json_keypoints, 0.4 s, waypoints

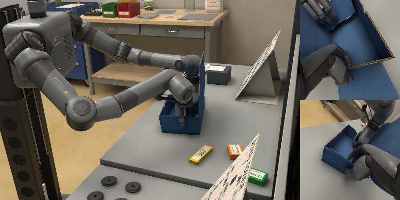R 596 -59 853, 1 3 -100, 15 99 3, 31, tips 16 31 122, 26 78 125, 6 80 124, -15 77 121. L 627 151 803, -2 35 -94, -15 93 35, 0, tips 13 -30 109, 24 -44 103, 6 -45 63, -14 -43 56. Base. Camera 616 -1233 1477, -11 91 -41, 99 10 -5
{"right": {"points": [594.5, -63.1, 972.8, 592.3, -84.6, 852.0, 600.2, -33.7, 853.8], "thumb": [16.3, 31.1, 121.7], "index": [26.4, 78.3, 124.6], "middle": [5.6, 79.9, 124.2], "ring": [-15.3, 77.2, 121.0]}, "left": {"points": [629.8, 109.5, 915.0, 625.8, 160.4, 806.0, 628.9, 141.9, 799.1], "thumb": [13.5, -30.0, 109.2], "index": [23.7, -43.6, 103.1], "middle": [5.6, -45.0, 63.4], "ring": [-13.6, -43.3, 56.3]}, "base": [0.0, 0.0, 0.000]}

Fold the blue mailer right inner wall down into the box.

{"right": {"points": [581.0, -64.0, 969.7, 594.9, -83.7, 848.9, 603.1, -28.6, 853.8], "thumb": [17.0, 29.4, 121.2], "index": [26.4, 80.3, 124.6], "middle": [5.6, 83.0, 124.2], "ring": [-15.3, 80.5, 120.2]}, "left": {"points": [628.9, 110.4, 899.8, 623.7, 162.3, 791.2, 626.7, 143.5, 784.0], "thumb": [20.9, -58.8, 91.3], "index": [22.8, -30.3, 94.0], "middle": [5.6, -45.0, 63.5], "ring": [-13.5, -43.2, 56.3]}}
